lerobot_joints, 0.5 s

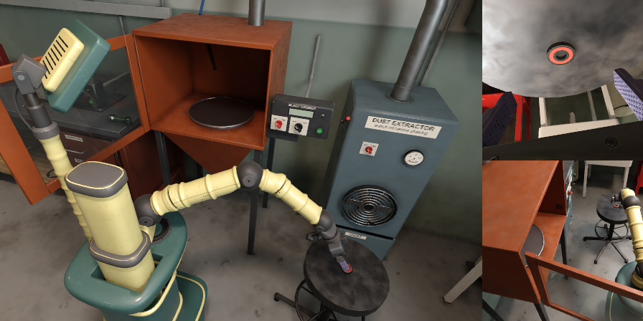R joints 67 62 -19 67 36 24 -25, 237 -723 700, 12 -51 -85, 97 24 0, 110. Torso joints 480. Camera -510 -498 1636, 77 21 -60, 29 -96 3
{"j1.pos": 67.0, "j2.pos": 61.9, "j3.pos": -19.0, "j4.pos": 66.8, "j5.pos": 36.3, "j6.pos": 24.2, "j7.pos": -24.8, "grip.pos": 100, "t1.pos": 480.1}

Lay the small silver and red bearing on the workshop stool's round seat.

{"j1.pos": 65.4, "j2.pos": 56.1, "j3.pos": -20.1, "j4.pos": 74.7, "j5.pos": 39.1, "j6.pos": 23.2, "j7.pos": -28.5, "grip.pos": 100, "t1.pos": 479.5}
